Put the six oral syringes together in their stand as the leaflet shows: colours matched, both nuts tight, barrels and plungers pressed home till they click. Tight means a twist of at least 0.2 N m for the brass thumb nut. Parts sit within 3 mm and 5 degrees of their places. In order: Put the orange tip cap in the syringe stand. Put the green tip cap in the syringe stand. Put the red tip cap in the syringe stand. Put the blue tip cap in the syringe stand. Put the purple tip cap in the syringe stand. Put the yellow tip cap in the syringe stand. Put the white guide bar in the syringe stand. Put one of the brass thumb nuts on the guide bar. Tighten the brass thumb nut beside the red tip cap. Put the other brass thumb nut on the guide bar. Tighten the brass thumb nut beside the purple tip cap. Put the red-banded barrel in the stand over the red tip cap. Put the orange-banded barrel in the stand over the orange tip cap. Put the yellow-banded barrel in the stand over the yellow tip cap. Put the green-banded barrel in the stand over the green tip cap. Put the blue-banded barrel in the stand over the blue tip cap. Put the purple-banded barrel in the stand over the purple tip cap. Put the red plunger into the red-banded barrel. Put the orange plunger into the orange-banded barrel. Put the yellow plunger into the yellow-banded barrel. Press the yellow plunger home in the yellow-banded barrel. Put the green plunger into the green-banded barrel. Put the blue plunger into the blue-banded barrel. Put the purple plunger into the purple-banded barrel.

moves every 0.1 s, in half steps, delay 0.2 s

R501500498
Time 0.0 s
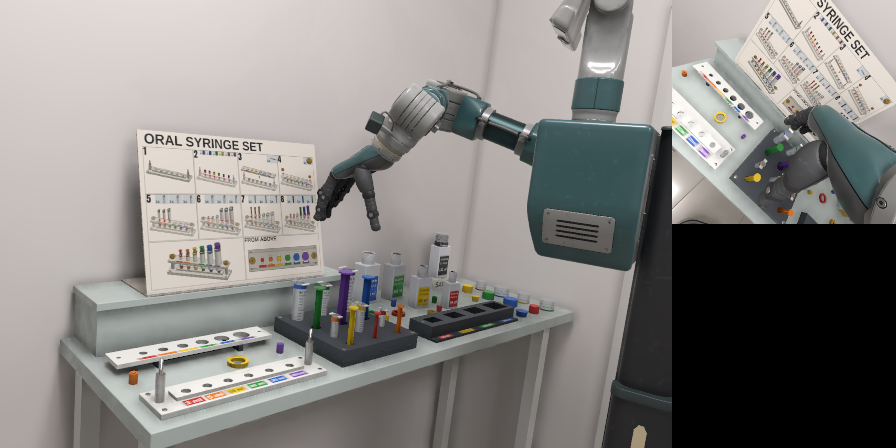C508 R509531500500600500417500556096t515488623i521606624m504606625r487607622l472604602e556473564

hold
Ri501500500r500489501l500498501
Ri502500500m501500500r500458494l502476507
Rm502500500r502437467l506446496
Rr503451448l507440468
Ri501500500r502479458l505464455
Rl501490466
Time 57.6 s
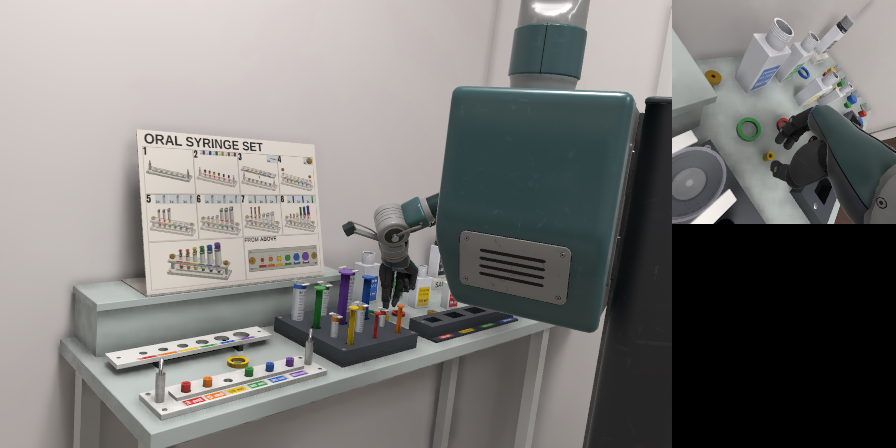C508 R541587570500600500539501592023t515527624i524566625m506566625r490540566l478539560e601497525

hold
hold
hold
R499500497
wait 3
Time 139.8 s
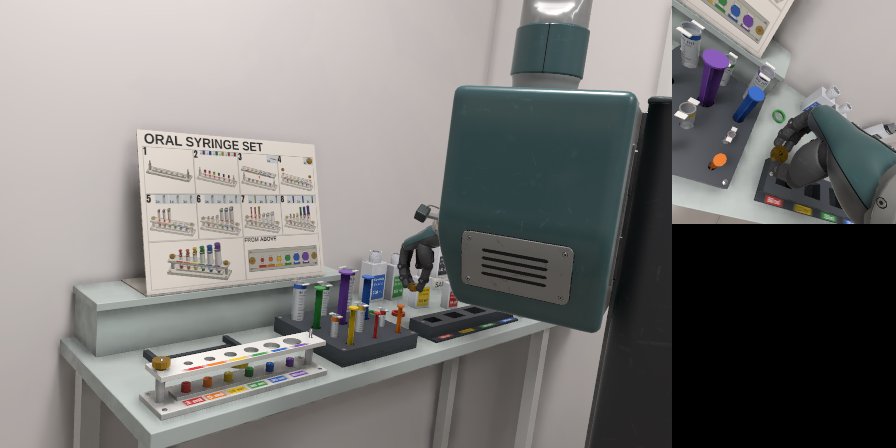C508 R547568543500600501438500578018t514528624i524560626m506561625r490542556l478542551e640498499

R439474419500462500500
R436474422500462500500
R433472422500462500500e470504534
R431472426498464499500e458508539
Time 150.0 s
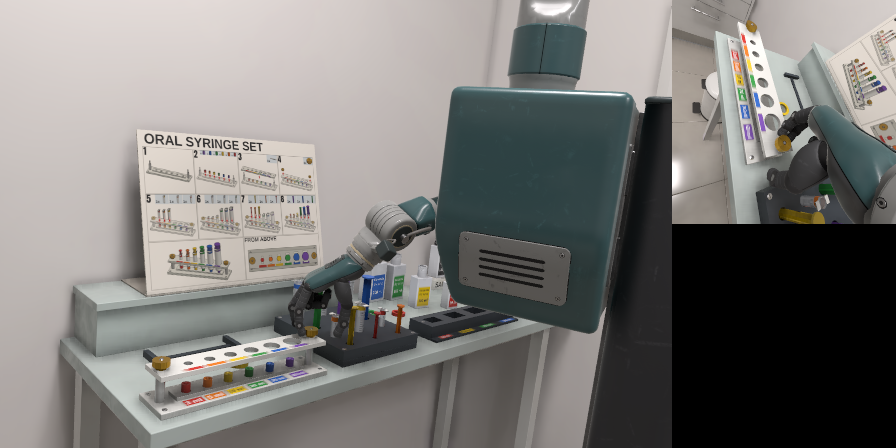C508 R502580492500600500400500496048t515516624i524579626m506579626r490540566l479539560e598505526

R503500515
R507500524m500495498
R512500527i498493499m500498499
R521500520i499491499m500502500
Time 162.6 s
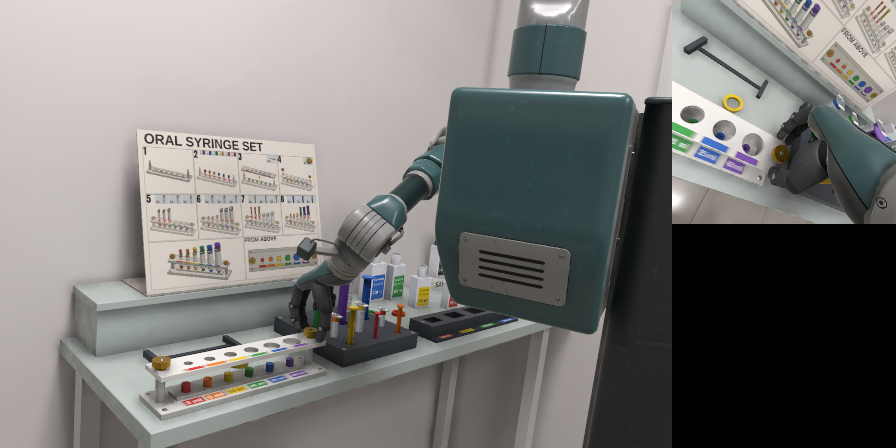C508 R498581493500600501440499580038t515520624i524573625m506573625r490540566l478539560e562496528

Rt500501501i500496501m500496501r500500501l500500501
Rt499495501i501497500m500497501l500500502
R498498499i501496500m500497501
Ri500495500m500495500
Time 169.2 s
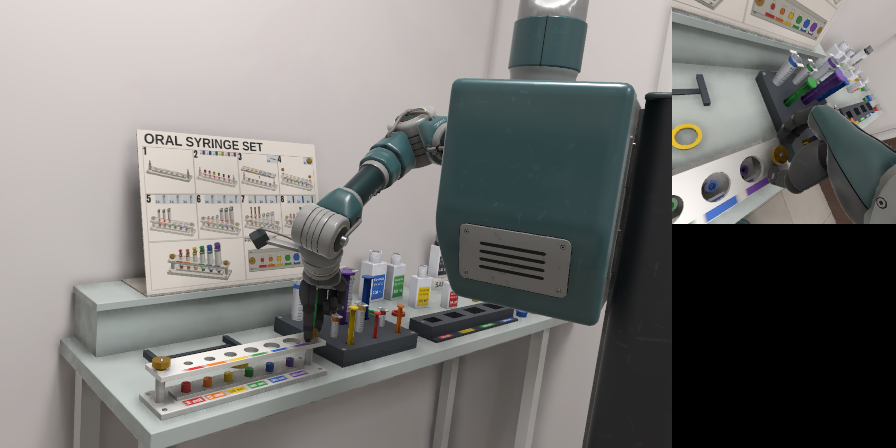C508 R498581493500600501513499599041t515519624i524575625m506575625r490540566l478539559e539491522

Rt500504500i500498500m500497499
R500496496t501513498i499494499m500493498r500500497l501500498
Rt500503500i500496500m500495500r499500500l500500501
Rt500502501i500496501r500500501l500500501
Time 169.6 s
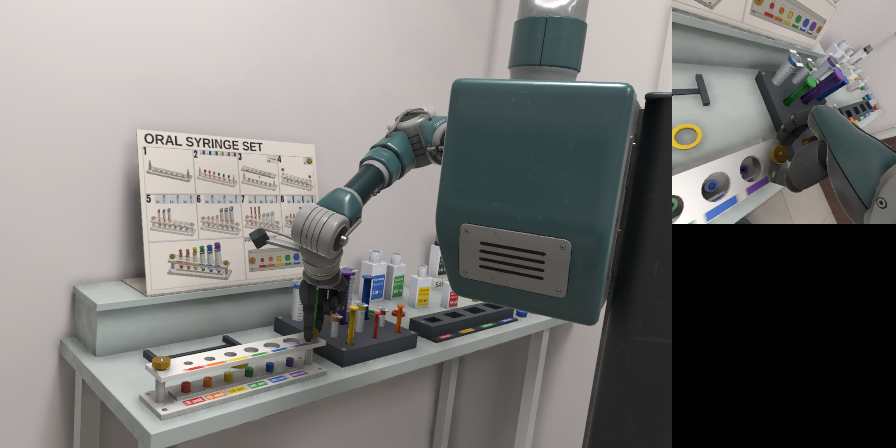C508 R498580493500600500513500599032t515524624i523572625m506571624r490540565l479539559e539491522

Rt499495501i501497501m500497501
Ri500495500m500496500
Ri500493500m500495500
Ri500494500m500495500
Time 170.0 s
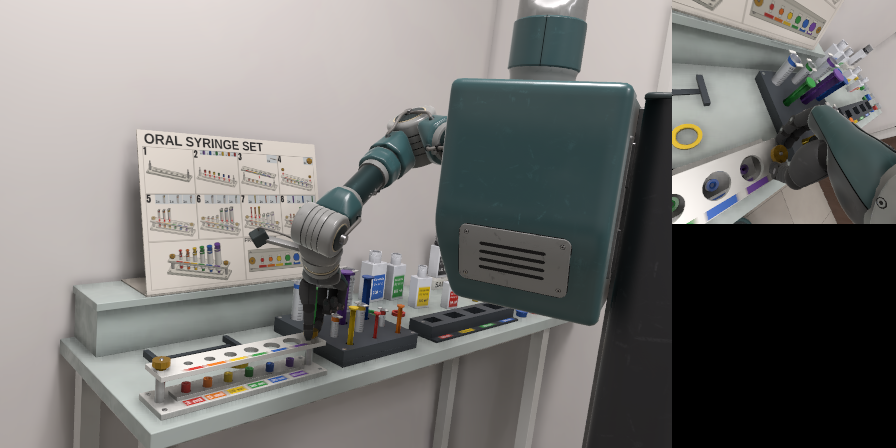C508 R498580493500600500513500599028t515522624i524565626m506565625r490540566l478539560e539491522

Ri500494500m500495500
Rt500504500i500497499m500499500
Rt501516497i499492497m500494497r500500498l501500498
Rt503528491i497487494m499489494r500500497l501500497
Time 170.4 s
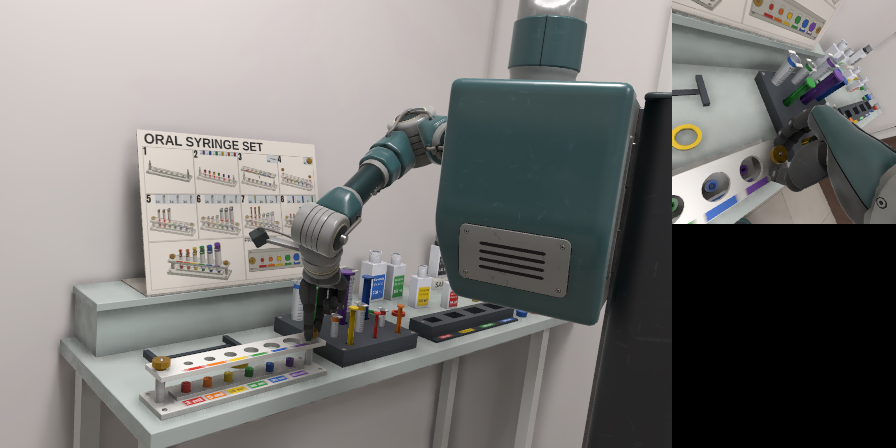C508 R498580493500600501513499599023t515524624i524561626m506562626r490540566l479539560e540491522

Rt503531488i497483493m499485493
Rr500500497l501500497
Rt502529489i497481493m500485493r500500497
R501498498500502500500l500500498
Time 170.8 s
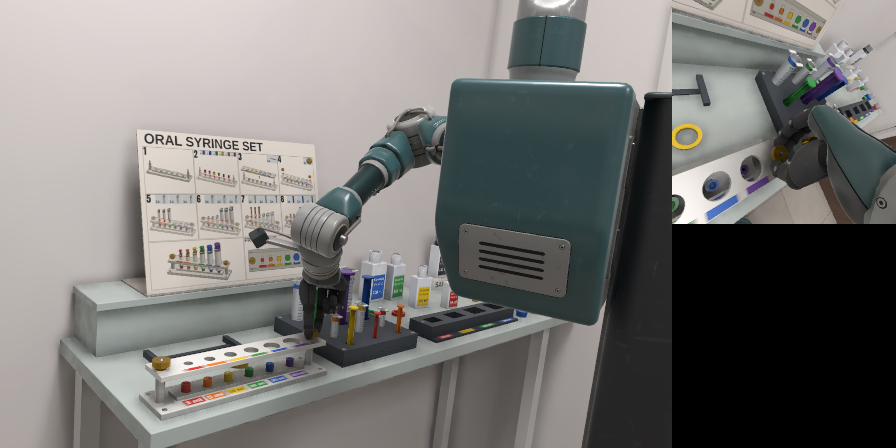C508 R498580493500600501513499599017t516529623i525560625m505561625r490540563l479539556e539491522

R501498498500514500500m500484493r500500497l500500498
R502498496500526500500i495484493l500500498
R502498496500530500500
R502500496500532500500t504530488r499501498l500501498
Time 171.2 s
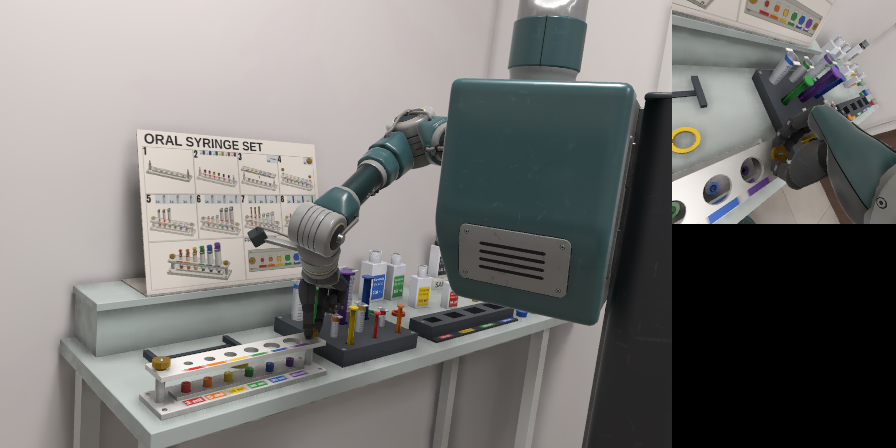C508 R498580493500600501523499597016t514528624i526558625m507561625r491540559l479539553e538492521

R502500496500532500500
R502498496500530500500
R502498496500530500500t509530488r500501498l500501499
R502500496500532500500
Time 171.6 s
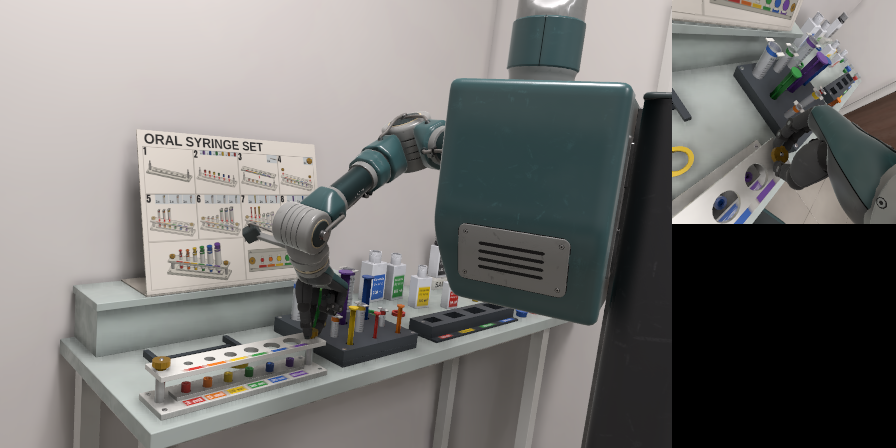C508 R498580493500600501544499590016t510529623i525558625m507561625r490541558l479540552e537494521

R502498496500532500500
R502498496498532499500t512530488m498483491r500502499l500501500
R502500496498532499500
R502498496499530502500
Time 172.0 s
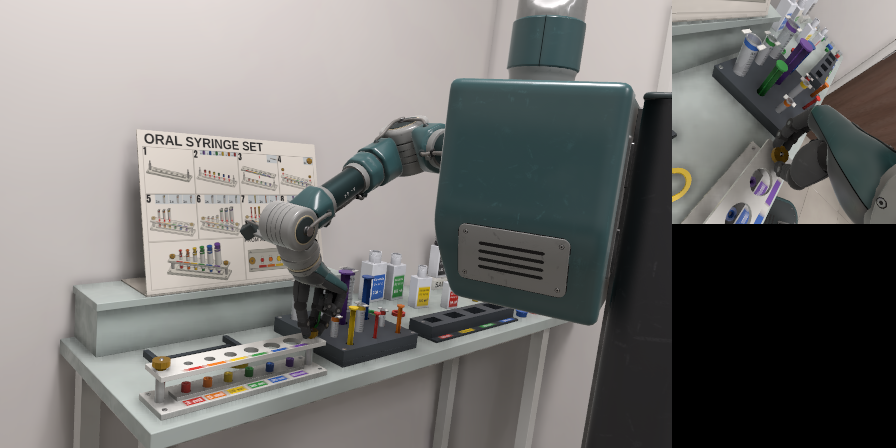C508 R498580493501600500565499576016t510529623i525557625m507561625r490543556l478542551e536496520

R502498496499518502500t514530488
R502498496500508500500
hold
Rt515531487i495484493
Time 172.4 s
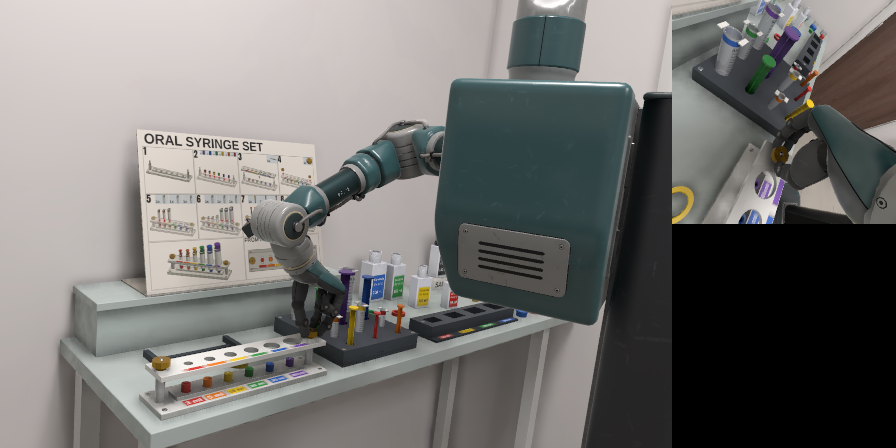C508 R498580493500600500573500568016t510529623i525557625m507561625r490543556l478542551e536497520

Rt511522493i497489496m499488495
Rt503507499i499496499m500496499
Rt499500500i501500500m500501500
Rt499499500i500501500m500501500
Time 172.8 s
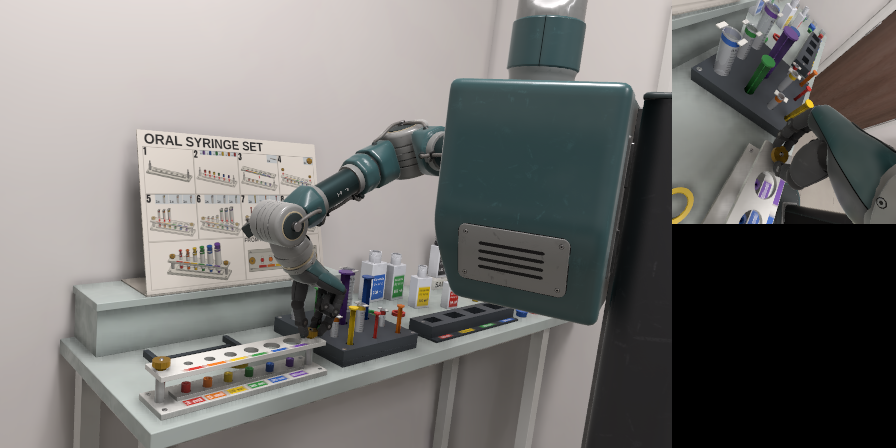C508 R498580493500600500573499568018t511527624i525558625m507562626r490543556l478542551e536497520

Rt500499499i500502499m500502499
Rt500498499i500502499m500502499
Rt502495500i500508500m500506500r500499502l500499501
Rt503491501i500515500m500511500r500498504l500498504
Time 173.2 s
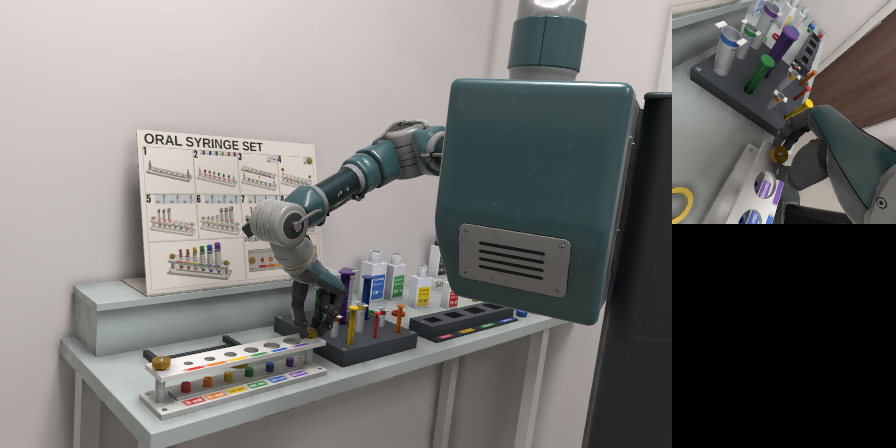C508 R498580493500600500574500568023t510525623i526562625m507565625r490543556l478542551e536497520

Rt504494501i499513500r500497505l501497504
Ri498506500m500505500r500499506l501499505
hold
Rt501500500r500501503l500500503
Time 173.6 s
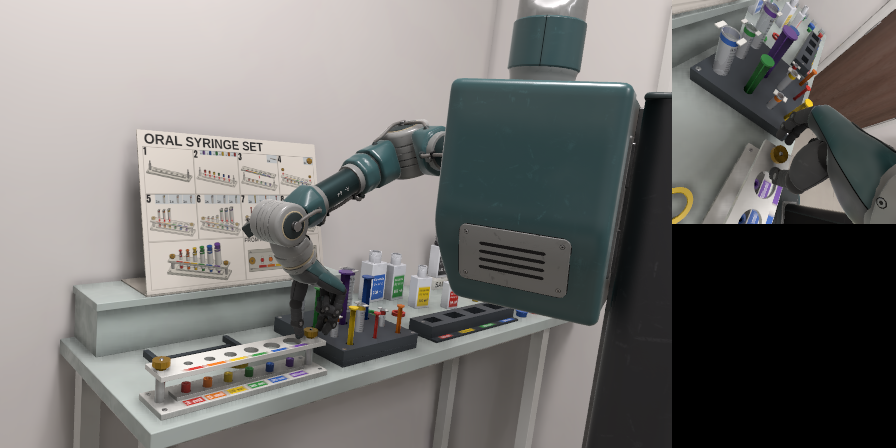C508 R498580493500600500574500568042t514518624i524575625m507575625r490541562l479539556e536497520

Rr500500502
Rl500500502
Rr500499501
Rr500499501
hold
R501496498
R501482498
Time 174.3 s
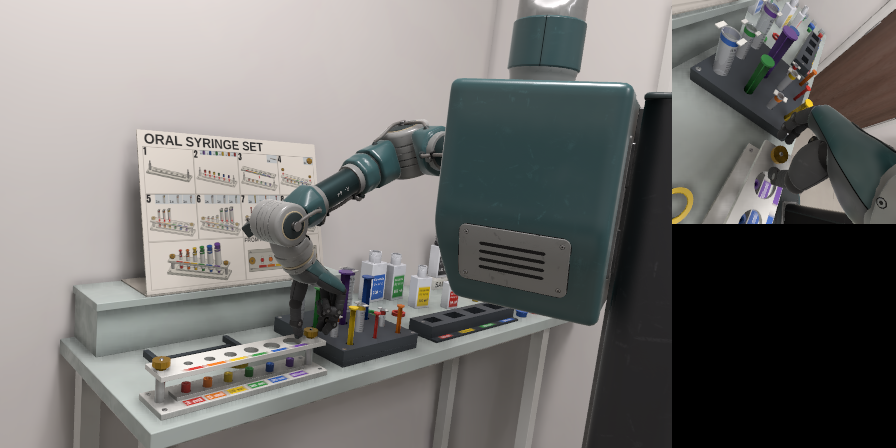C508 R498580493500600500574500568042t514518624i524575625m507575625r490540566l478539559e536497520

R504464500t501503500i500498500m500497500
R514446512t501509500i500492500m500491500e519448506
R526438528t501503500i500499500m500499500e541436516
R543448551t501514497i499494499m499494498r500501498l501500498e571456525
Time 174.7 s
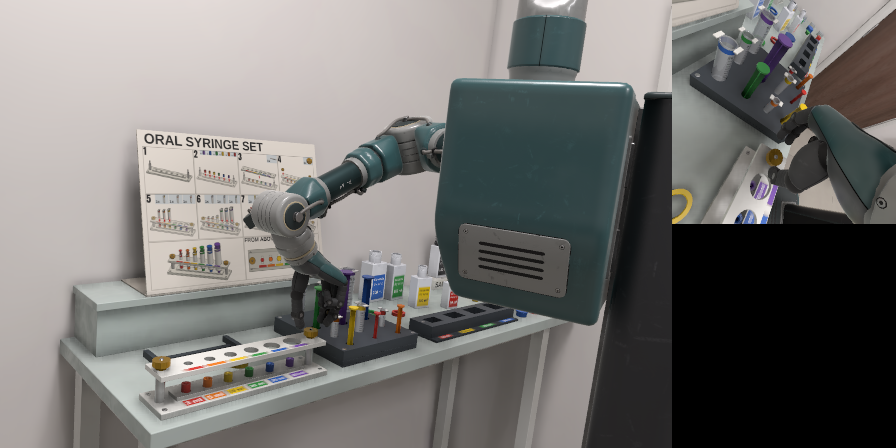C508 R500573494500600500574500568035t515522624i524572625m507571625r490540566l478539559e538492521

R557472567t500502500i500497500m500496500r500500501l501500500e591480529
R565494577t499501501m500496501r500500501e597494526
R564500578t499499502i501498501m500498501
R562504578t500505499i500498500m500497499
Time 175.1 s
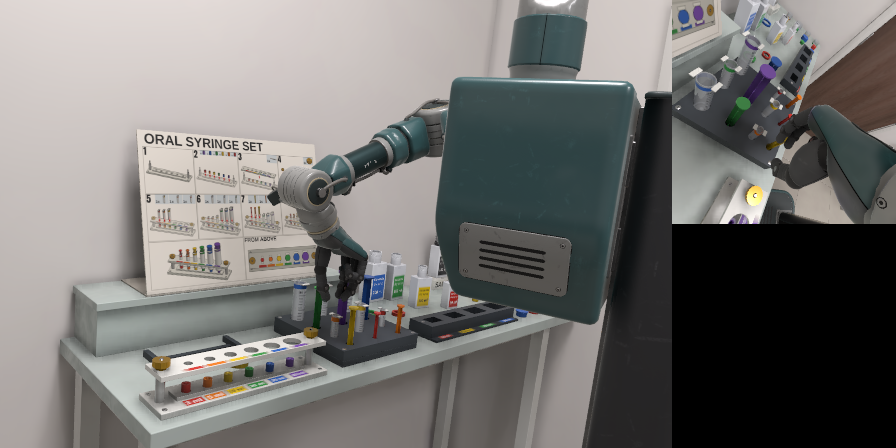C508 R510566508500600500574500568024t515528624i524567625m506566625r490540566l479539559e556485527

R563506576t502519494i499491497m499490496r500500497l500500498
R565506577t499500500i500499500m500500501r499500500l500499500
R565508577t499494502m500503502r500500501l500500501
R559516571
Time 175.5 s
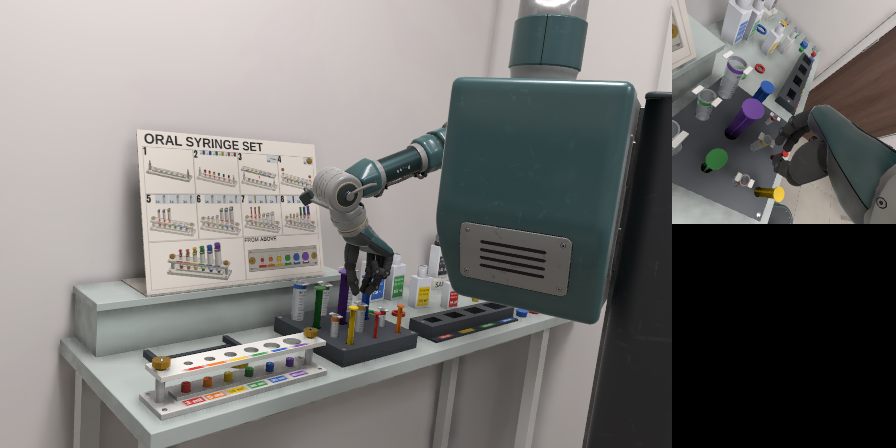C508 R524568525500600499574500568007t516539622i523561624m506559623r490540565l479539558e577487529

R550524559502502501500m500502500
R532530538
R515528518
R504516505
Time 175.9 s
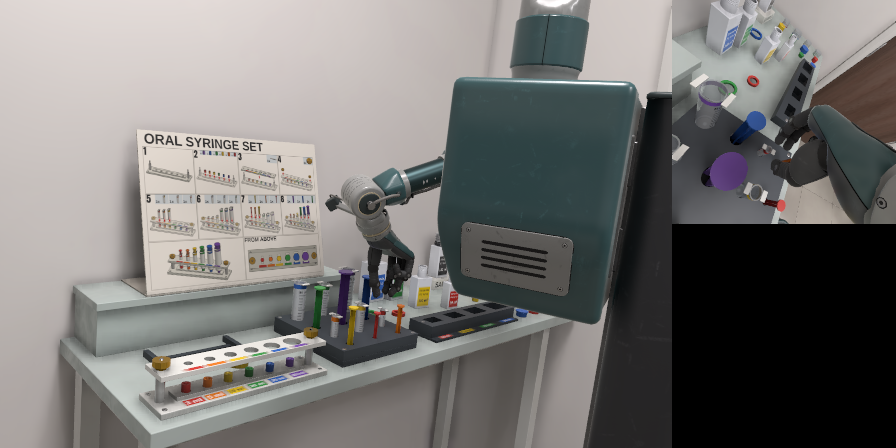C508 R534573539500600499574500567021t515529624i524565625m506565625r490540566l479539560e590491528

R501504498
hold
hold
R501514498e500514500
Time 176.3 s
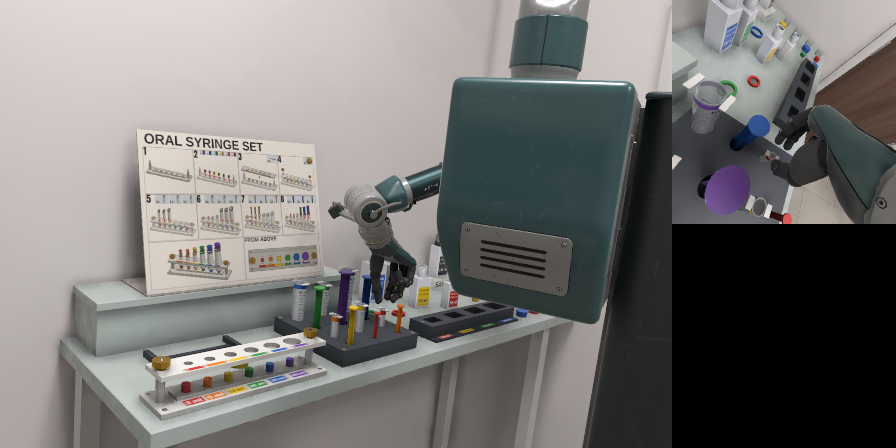C508 R535575539500600500574500567021t515529624i524565625m506565625r490540566l479539560e590492528

R501530498e497524501
R502534496e495524502
R502528496e495516502
R500516496502500501500e497510501
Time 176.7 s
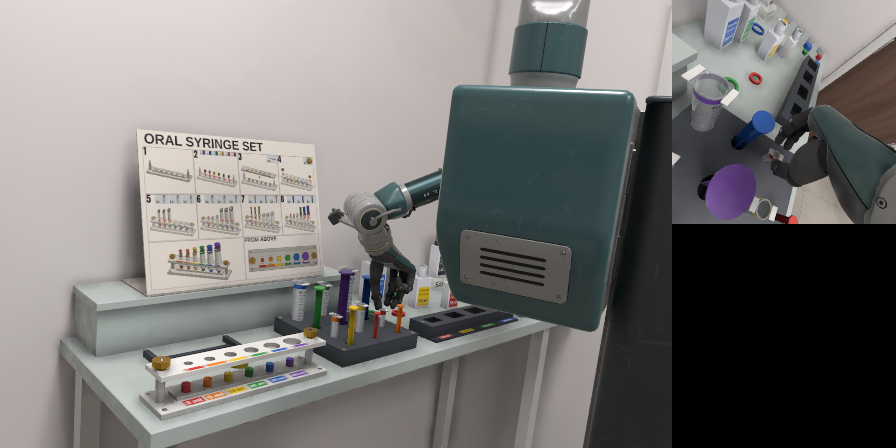C508 R535580539500600500574500567021t515529624i524565625m506565625r490540566l479539560e589495528

hold
hold
Rt500504500i500497500m500497500
Rt500506500i500495500m500495500
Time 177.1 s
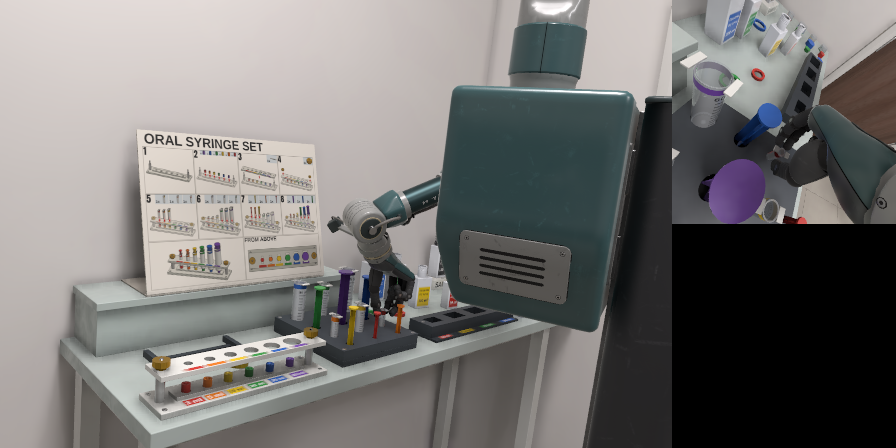C508 R535582539500600501574500567021t515529624i524565625m506565625r490540566l479539560e589496528

Ri500495500m500495500
Rt500505500i500495500m500495500
Rt500505500i500495500m500495500
Rt500505500i500495500m500495500
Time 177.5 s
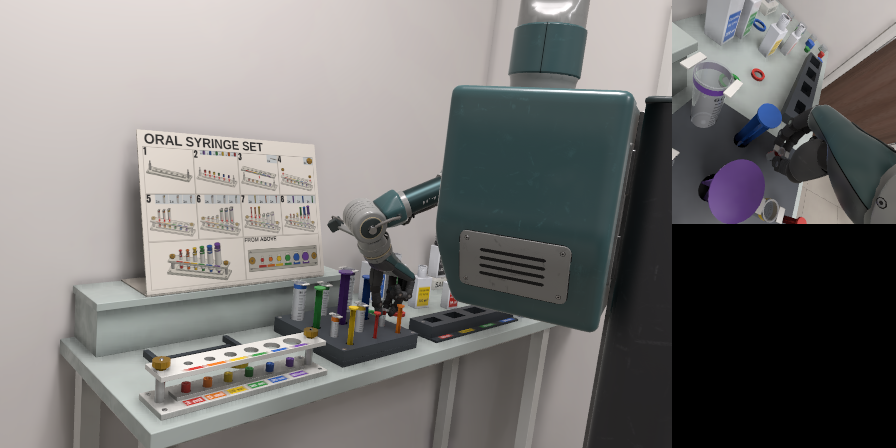C508 R535582539500600500574500567008t515536625i524558626m506558625r490540566l479539560e589496528

Rt500500499i500499500m500495500
Rt501505498i499497499m500499499r500500499l500500499
Rt501510497i499496498m500498498r500500497l500500498
Rt501509498i499497499m500499499l500500497
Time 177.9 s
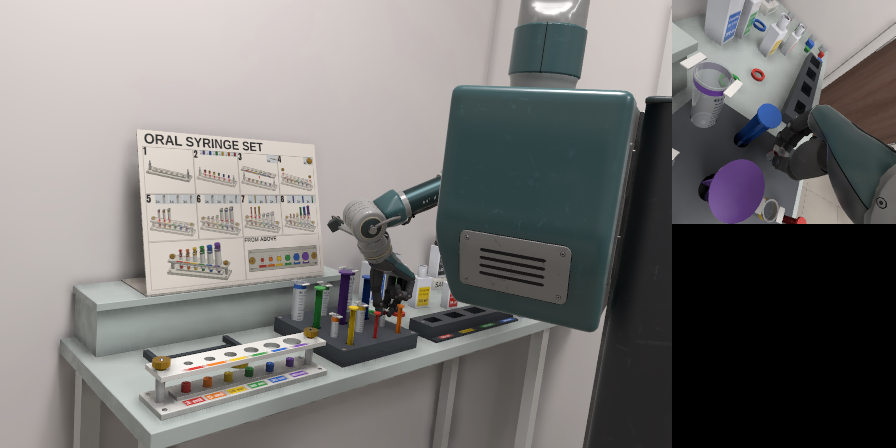C508 R535582539500600500574500567006t515536625i524557626m506556626r490540566l479539559e589496528

R501496498m500498499r500500497
R501480498i499496499r500500497l501500498
R501462498i499495498r500500497l501501498
R500444496
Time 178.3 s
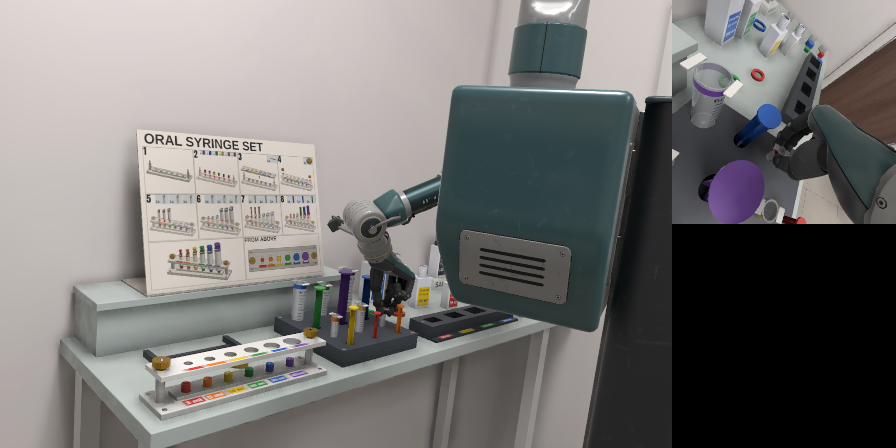C508 R535581539500600500574500567005t515537625i524558626m506556626r490540562l479539557e589496528

R500428496r500501498l500500498
R498412492
R490406485t501508497m500497498r499501498l500501498
R467424461t501509497i499495498r499501498l500501498
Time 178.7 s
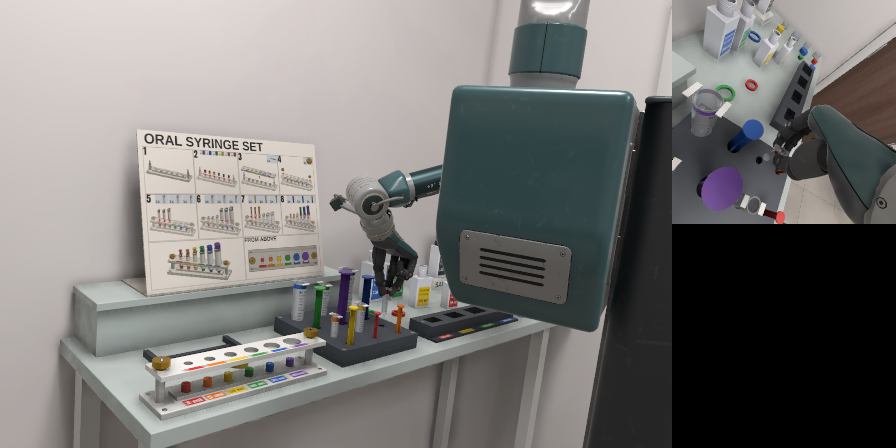C508 R534564538499600500574500567005t515537625i524557625m506556625r491541559l479540554e594494527

R443452437e435470510
R430482423r500501498l500501498e412470511
R425502420e400476507
R426510418498500499500e389474499
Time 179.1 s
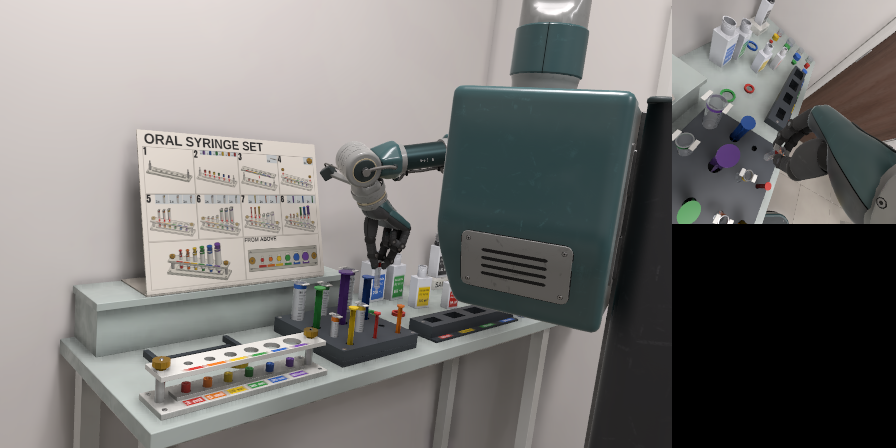C508 R524555528500600501574500567004t514538624i524557625m506556625r490542557l478541552e583488529

R428512419e393474492
R429510418e391472482
R428510419e391478474
R428510419e393484466
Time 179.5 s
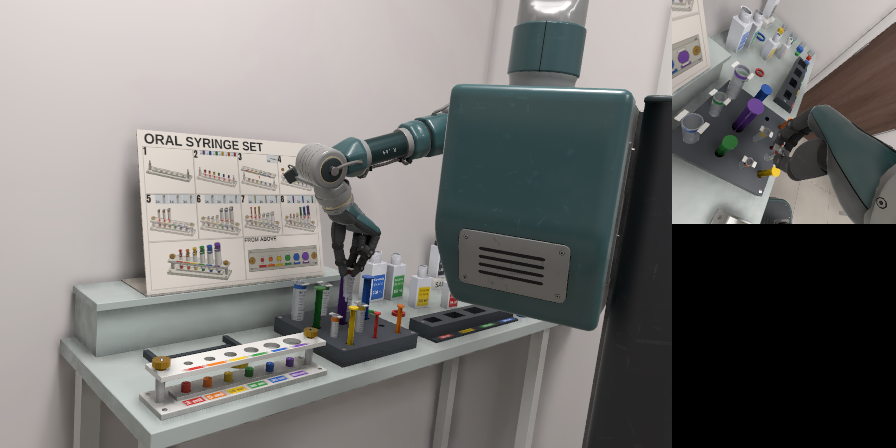C508 R507558509500600501574499567004t514538624i524557625m506556625r490542556l478542551e558483526

R428512419e398498462
R428512419e401496455
R426510418e404492447
R426510418e407498440
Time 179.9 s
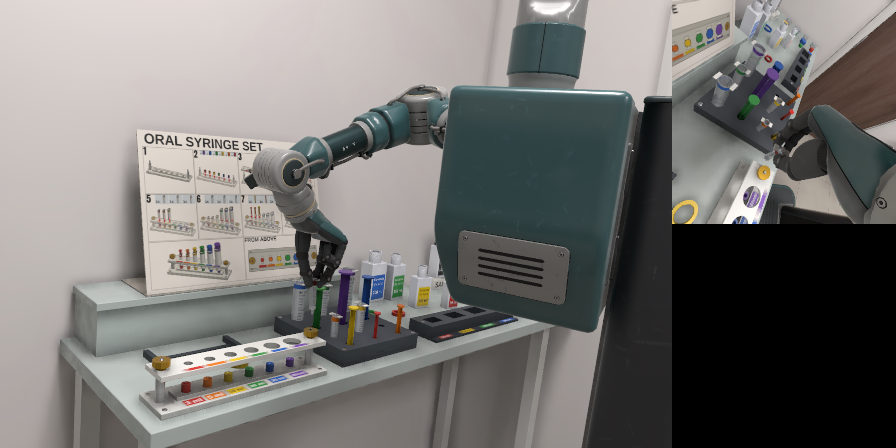C508 R493560494500600501574499567004t514538624i524557625m506556625r490542556l478542551e535480518

R428512419
R430512420
R428510419
R428510419t503509497i498494498r500501499
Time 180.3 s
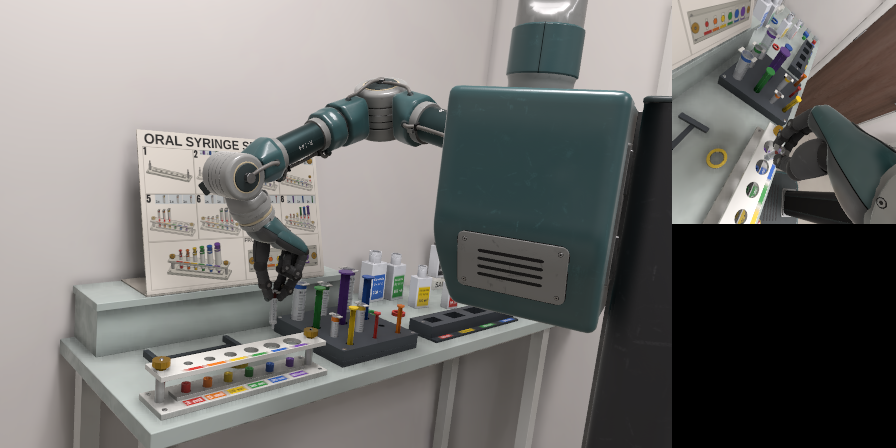C508 R477563477500600501574499567004t514538624i524557625m506556625r490542556l478542551e517482505

R427512421
R430512423
R435512428
R449512443e464542444
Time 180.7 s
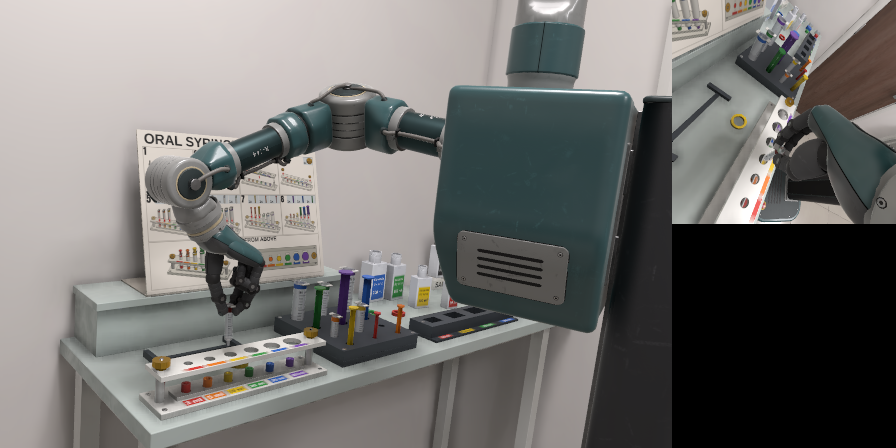C508 R460566459501600501574499567004t515538624i524558625m506556625r490543556l478542551e503487489

R467512461e478548465
R485508482e492534486
Re499512497
R503498499
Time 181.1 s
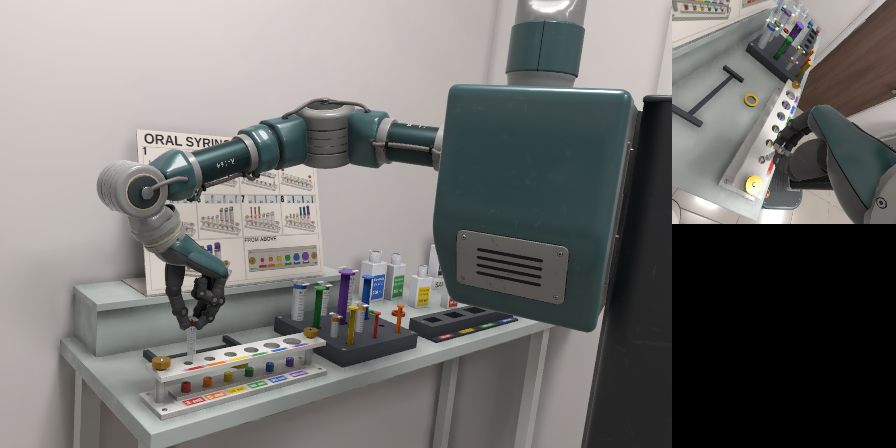C508 R454568452500600501574499567004t515538624i524558625m506556624r490543556l478542551e497495480

hold
hold
Rt501508497
R504500497502500501500
